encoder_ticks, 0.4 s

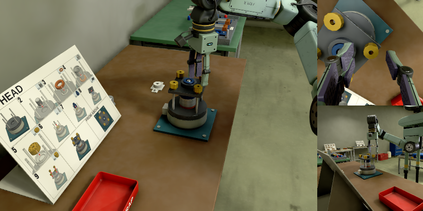R joints 78 110 -65 112 -61 104 1, 602 -110 209, 0 0 -100, -66 76 0, 50. Torso joints 616. Base. Camera 451 713 643, 28 -79 -55, -95 -32 -1
2937,3299,1311,3326,1351,3231,2063,50,616,0,0,2048

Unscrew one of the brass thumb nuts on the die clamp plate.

2937,3282,1287,3357,1329,3206,2078,36,616,0,0,2048
